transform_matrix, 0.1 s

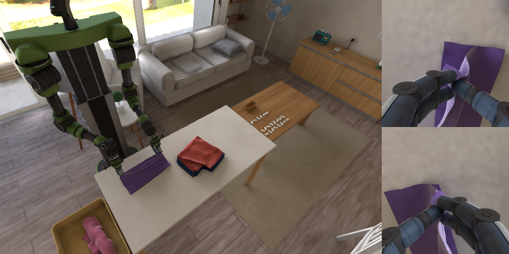R 424 -102 877, 6 -1 -100, -100 8 -6, 0, tips 0 -12 145, 12 -1 146, -12 0 146. L 420 194 875, 6 1 -100, 99 11 6, 0, tips 0 17 143, 12 5 144, -12 4 144. Base. Camera 1217 -205 2140, -49 45 -75, 62 78 5
right matrix: -0.076 -0.995 0.061 0.424 -0.997 0.076 -0.006 -0.102 0.001 -0.062 -0.998 0.877; gripper: 0.000; thumb: 0.000 -0.012 0.145; index: 0.012 -0.001 0.146; middle: -0.012 0.000 0.146
left matrix: -0.106 0.993 0.060 0.420 0.994 0.106 0.009 0.194 0.003 0.061 -0.998 0.875; gripper: 0.000; thumb: 0.000 0.017 0.143; index: 0.012 0.005 0.144; middle: -0.012 0.004 0.144
base: 0.000 0.000 0.000

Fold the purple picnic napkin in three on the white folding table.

right matrix: -0.076 -0.996 0.054 0.412 -0.997 0.076 -0.008 -0.104 0.004 -0.054 -0.999 0.864; thumb: 0.000 0.003 0.138; index: 0.012 -0.012 0.140; middle: -0.012 -0.012 0.140
left matrix: -0.106 0.993 0.057 0.408 0.994 0.106 0.008 0.193 0.002 0.057 -0.998 0.863; thumb: 0.000 0.008 0.140; index: 0.012 0.011 0.141; middle: -0.012 0.011 0.140
